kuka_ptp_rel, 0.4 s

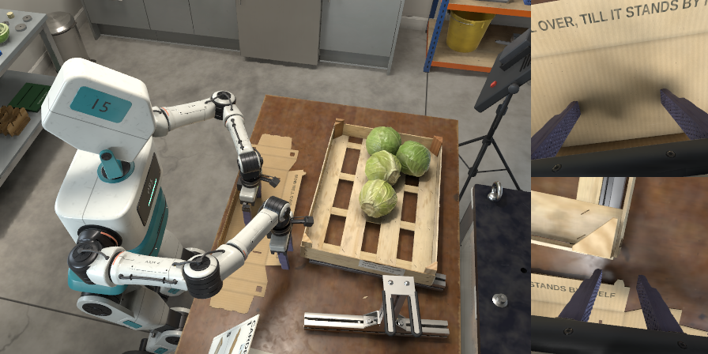R joints 99 11 -107 76 -84 75 -110, 539 -36 806, 12 -1 -99, -12 -99 0, 56. L joints 73 41 -78 112 78 -95 62, 408 158 775, 0 0 -100, -12 -99 0, 128. Torso joints 256. Base. Camera 587 -807 2170, -8 62 -78, 100 9 -4

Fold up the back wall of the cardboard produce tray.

R: PTP_REL {A1 -2.42, A2 -0.98, A3 -0.84, A4 -2.32, A5 -1.18, A6 -1.65, A7 -0.89}
R: GRIP(108.4)
L: GRIP(128.0)
